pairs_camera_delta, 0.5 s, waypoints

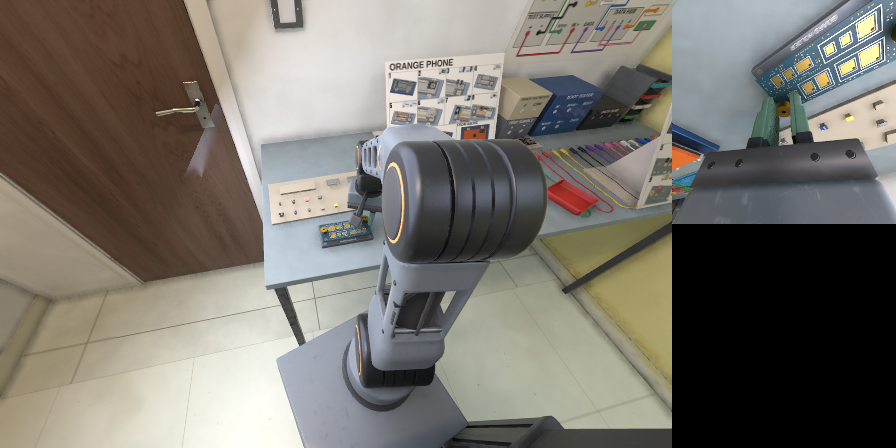R 79 -20 665, 0 63 77, -98 -14 12, 17. Base. Head -27 51. Camera 545, 0 -64 -77

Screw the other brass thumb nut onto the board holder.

position x=+0 y=+1 z=+0 rotation rx=+0.1 ry=+26.1 rz=+31.6 grip=-6 | base forward=+0 left=+0 turn_left=+0.0 | head pan=+0.1 tilt=-0.1
